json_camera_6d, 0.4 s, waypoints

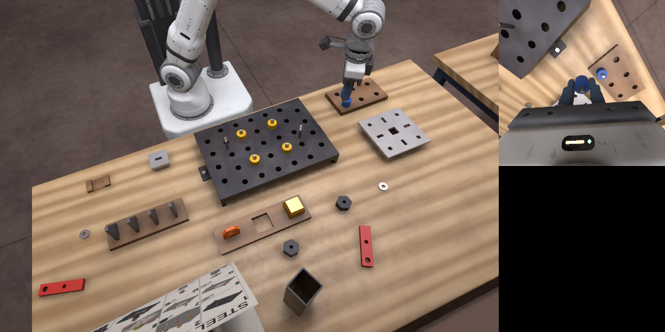R 284 -217 875, 5 55 83, 24 -82 52, 27. Base. Camera 1522, -5 -55 -83
{"arm": {"position": [0.284, -0.217, 0.875], "rotation": [-0.970, -0.173, 0.171, 0.238, -0.818, 0.524], "gripper": 0.027}, "base": [0.000, 0.000, 0.000]}

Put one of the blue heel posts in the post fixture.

{"arm": {"position": [0.203, -0.158, 0.835], "rotation": [-0.937, -0.265, 0.229, 0.347, -0.792, 0.502], "gripper": 0.000}, "base": [0.000, 0.000, 0.000]}
